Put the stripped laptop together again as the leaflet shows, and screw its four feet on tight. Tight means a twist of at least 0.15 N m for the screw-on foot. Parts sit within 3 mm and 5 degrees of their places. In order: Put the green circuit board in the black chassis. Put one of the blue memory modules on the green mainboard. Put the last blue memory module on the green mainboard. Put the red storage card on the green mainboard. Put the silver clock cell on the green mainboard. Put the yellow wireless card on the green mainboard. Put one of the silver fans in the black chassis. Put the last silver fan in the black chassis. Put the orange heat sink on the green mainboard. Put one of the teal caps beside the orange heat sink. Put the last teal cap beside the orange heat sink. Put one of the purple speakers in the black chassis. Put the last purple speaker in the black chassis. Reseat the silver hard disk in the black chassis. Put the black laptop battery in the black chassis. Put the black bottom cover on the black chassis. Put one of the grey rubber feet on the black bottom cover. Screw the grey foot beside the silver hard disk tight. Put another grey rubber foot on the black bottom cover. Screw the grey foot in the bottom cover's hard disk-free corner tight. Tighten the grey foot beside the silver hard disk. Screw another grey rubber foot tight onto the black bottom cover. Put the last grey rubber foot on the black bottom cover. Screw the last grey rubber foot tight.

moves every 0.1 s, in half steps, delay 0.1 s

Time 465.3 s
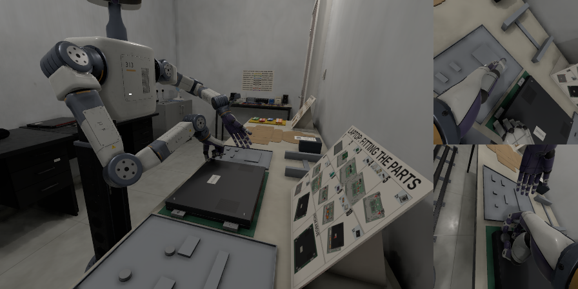C517 R496591472502600502576497565007t511532608i524562608m506545570r491541562l479541556e428569393 L524568489500550414430438464029t556396574i527357597m504346602r482355597l460377585e464514591

Rt508504496i495495497
Rt507505496
hold
Rt503498499i499502500
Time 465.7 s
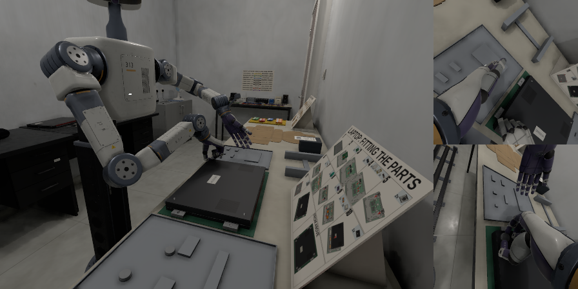C517 R496591472502600501576497565009t518530608i518563608m506545570r491541562l479541556e428569393 L525568489500550414430438464029t556396574i527357597m504346602r482355597l460377585e464515591

Rt502497499i499504500
Rt501497499i500505500
Rt495499500i505503500
Rt489501500i510499500
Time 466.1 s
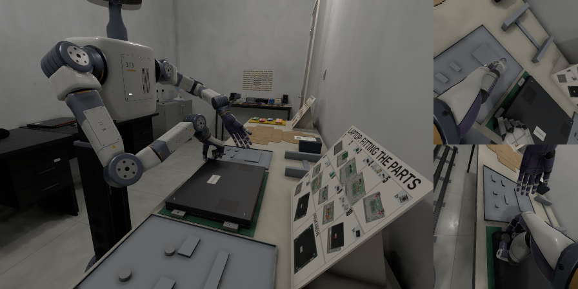C517 R496591473502600501576497565015t518527607i519568608m506545570r491541562l479541556e429569394 L525568489500550414430438464029t556396574i527357597m504346602r482355597l460377585e464515591

Rt486503500i512495500
Rt490504500
Rt497505499i502494499
Rt503507499i497493498
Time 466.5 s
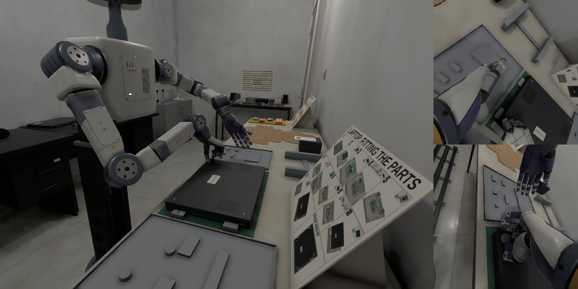C517 R496591472502600501576497565008t505531607i531562608m506545570r491541562l479541556e429569394 L525568489500550414430438464029t556396574i527357597m504346602r482355597l460377585e464514591

Rt505508499i495492498
Rt505506499
Rt506505498
Ri496497498
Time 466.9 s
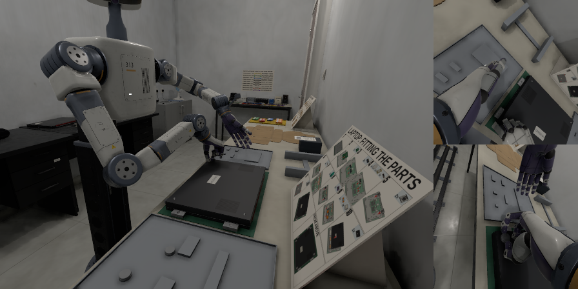C517 R496591472502600501576497565004t507533607i528558608m506545570r491541562l479541556e429569393 L525568489500550414430438464029t556396574i527357597m504346602r482355597l460377585e464514591

Rt507504498i495497498
Rt509504497i495497497
Rt509504497i495496497
Rt509504496i495496497
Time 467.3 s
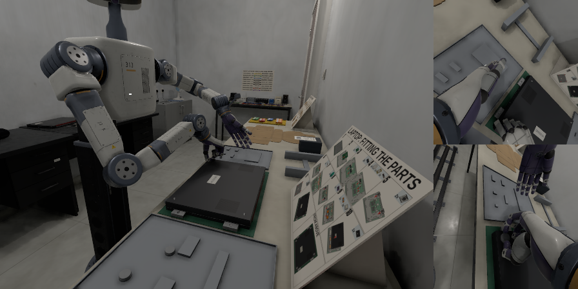C517 R496591472502600501576497565007t512532608i523562608m506545570r491541562l479541556e428569393 L524568489500550414430438464029t556396574i527357597m504346602r482355597l460377585e464514591

Rt508504496i496495497
hold
Rt504498499i499500500
Rt503497499i499503500
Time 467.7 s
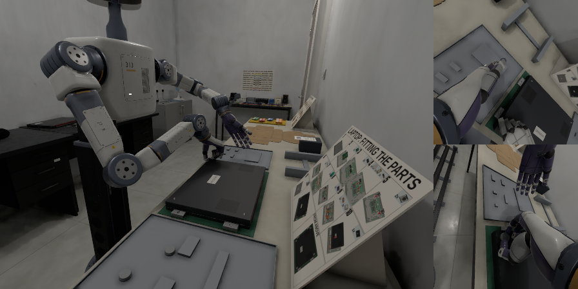C517 R496591472502600501576497565010t518530607i518563608m506545570r491541562l479541556e428569393 L525568489500550414430438464029t556396574i527357597m504346602r482355597l460377585e464515591

Rt502497499i499504500
Rt497498500i502504500
Rt491500500i508500500
Rt486502500i512497500
